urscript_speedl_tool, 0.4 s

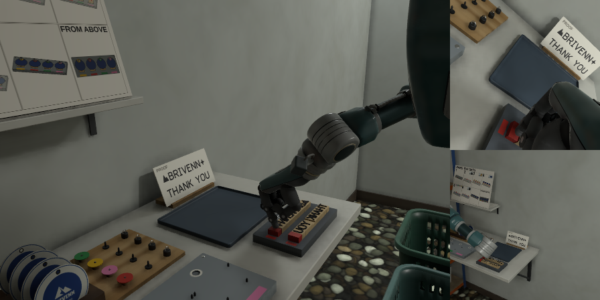R 98 369 690, 0 100 1, -81 0 58, 0, tips 21 44 80, 18 47 124, 6 44 75, -10 40 66, -22 39 60. Base. Camera 412, -1 29 96, 100 3 0

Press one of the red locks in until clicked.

speedl(in_tool([0.000, -0.001, 0.010, 0.00, 0.00, 0.00]), a=5)
rq_move(255)
set_thumb([0.000, 0.000, 0.000])
set_index([0.001, -0.003, 0.000])
set_middle([0.000, 0.000, 0.000])
set_ring([0.000, 0.000, 0.000])
set_little([0.000, 0.000, 0.000])
set_base([0.000, 0.000, 0.000])
